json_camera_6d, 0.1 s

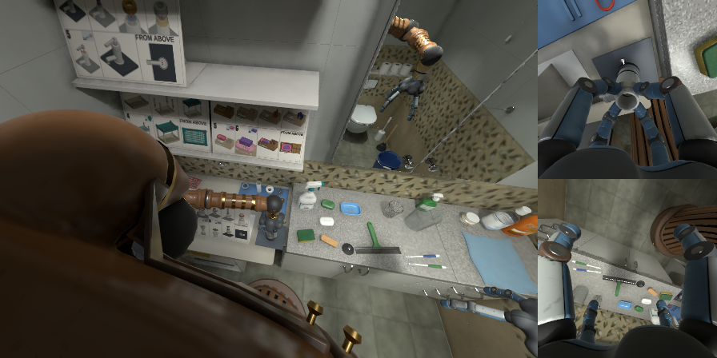R 618 417 493, 0 59 81, -84 -44 32, 195, tips 0 -110 179, 109 0 179, 0 109 179, -109 0 179. L 13 275 1013, -2 58 81, 97 -19 17, 35, tips 0 28 177, 27 0 176, 0 -27 177, -27 0 176. Base. Head 33 54. Camera 1123, 0 -59 -81
{"right": {"position": [0.618, 0.417, 0.493], "rotation": [-0.544, 0.679, -0.492, -0.839, -0.441, 0.318], "gripper": 0.195, "thumb": [0.000, -0.110, 0.179], "index": [0.109, 0.000, 0.179], "middle": [0.000, 0.109, 0.179], "ring": [-0.109, 0.000, 0.179]}, "left": {"position": [0.013, 0.275, 1.013], "rotation": [-0.255, -0.788, 0.561, 0.967, -0.193, 0.168], "gripper": 0.035, "thumb": [0.000, 0.028, 0.177], "index": [0.027, 0.000, 0.176], "middle": [0.000, -0.027, 0.177], "ring": [-0.027, 0.000, 0.176]}, "base": [0.000, 0.000, 0.000], "head": [0.574, 0.944]}

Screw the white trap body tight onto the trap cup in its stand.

{"right": {"position": [0.618, 0.417, 0.493], "rotation": [-0.544, 0.680, -0.492, -0.839, -0.441, 0.319], "gripper": 0.195, "thumb": [0.000, -0.110, 0.179], "index": [0.109, 0.000, 0.179], "middle": [0.000, 0.109, 0.179], "ring": [-0.109, 0.000, 0.179]}, "left": {"position": [0.013, 0.275, 1.013], "rotation": [-0.266, -0.785, 0.560, 0.964, -0.201, 0.176], "gripper": 0.020, "thumb": [0.000, 0.018, 0.172], "index": [0.011, 0.001, 0.168], "middle": [-0.001, -0.012, 0.170], "ring": [-0.011, 0.001, 0.168]}, "base": [0.000, 0.000, 0.000], "head": [0.574, 0.944]}
